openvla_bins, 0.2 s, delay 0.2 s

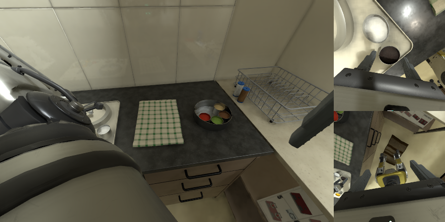R 203 60 120, 0 73 68, 70 49 -52, 110. L -308 123 518, 0 74 68, 65 52 -56, 72. Base. Head 46 43. Camera 1364, 0 -73 -68

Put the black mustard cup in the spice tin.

128 128 128 128 128 128 255 128 128 129 128 128 128 167 128 128 128 128 128
